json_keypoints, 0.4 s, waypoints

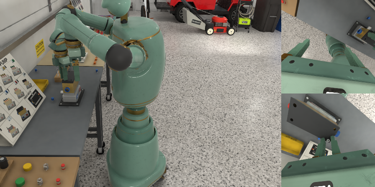R 418 65 1009, 0 0 -100, -52 85 0, 18. L 350 271 1122, 0 0 -100, 5 -100 0, 110. Base. Camera 331 1276 1567, -24 -84 -49, -97 25 4
{"right": {"points": [418.5, 65.0, 1128.8, 428.3, 49.2, 1008.8, 408.6, 81.2, 1008.8]}, "left": {"points": [349.6, 271.6, 1242.0, 353.3, 206.4, 1122.2, 346.3, 336.2, 1121.9]}, "base": [0.0, 0.0, 0.000]}

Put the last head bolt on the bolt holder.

{"right": {"points": [419.0, 65.7, 1128.6, 413.9, 47.7, 1008.6, 424.1, 83.9, 1008.6]}, "left": {"points": [349.8, 271.4, 1241.9, 353.5, 206.2, 1122.1, 346.5, 336.0, 1121.8]}, "base": [-0.1, -0.1, 0.000]}
